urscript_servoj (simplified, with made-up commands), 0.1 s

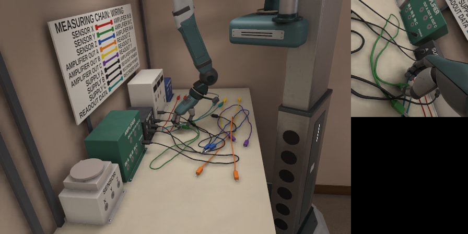R joints -48 80 120 -59 -19, 305 277 23, 19 -9 -98, 45 89 0, 25, tips 14 28 123, 23 68 125, 6 68 125. Torso joints 848. Base. Camera -381 1036 567, 62 -65 -44, -75 -66 -9
servoj([-0.8373, 1.3907, 2.1017, -1.0250, -0.3400])
rq_move(189)
set_thumb([0.014, 0.028, 0.123])
set_index([0.023, 0.068, 0.125])
set_middle([0.006, 0.068, 0.125])
set_torso([0.848])
set_base([0.000, 0.000, 0.0000])

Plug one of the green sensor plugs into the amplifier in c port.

servoj([-0.8377, 1.4165, 2.0788, -1.0288, -0.3396])
rq_move(175)
set_thumb([0.015, 0.024, 0.124])
set_index([0.024, 0.068, 0.125])
set_middle([0.007, 0.068, 0.125])
set_base([0.000, 0.000, -0.0006])
